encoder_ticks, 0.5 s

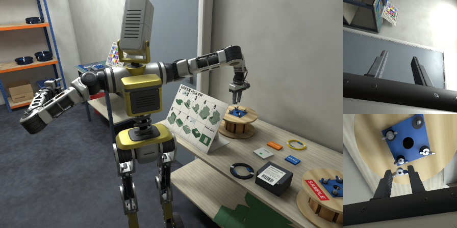R joints 58 132 -95 97 110 -59 -57, 71 -636 980, 0 0 -100, -28 96 0, 33. L joints -52 57 47 120 -26 20 4, 419 394 1129, 91 -41 0, 0 0 100, 50. Torso joints 480. Base. Camera -1119 223 1620, 84 -29 -46, -34 -94 -2
2710,3549,966,3157,3294,1372,1402,33,1457,2695,2579,3409,1752,2276,2096,50,480,0,0,2048

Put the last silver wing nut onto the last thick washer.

2752,3618,921,3200,3265,1373,1133,0,1456,2694,2580,3410,1752,2277,2096,50,480,0,0,2048
